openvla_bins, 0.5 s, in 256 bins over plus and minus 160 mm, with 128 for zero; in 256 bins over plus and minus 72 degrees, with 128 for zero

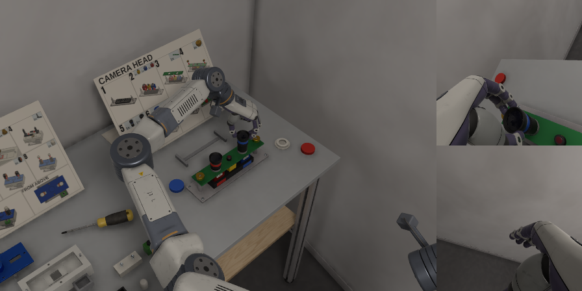R 435 290 868, 0 70 72, 95 -21 21, 96, tips 15 -12 123, 21 106 124, 4 106 125, -13 107 122, -28 104 102. L 76 -36 1380, 0 69 72, -100 1 -1, 33, tips 16 -22 124, 24 -70 126, 6 -68 126, -10 -43 56, -22 -42 51. Base. Camera 1097, 0 -70 -72

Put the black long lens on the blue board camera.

128 128 128 128 128 128 255 128 128 128 128 128 128 128 128 128 128 128 128 128 128 128 128 128 128 128 142 142 47 128 128 128 128 128 128 128 128 128 128 128 128 128 128 128 128 128 128
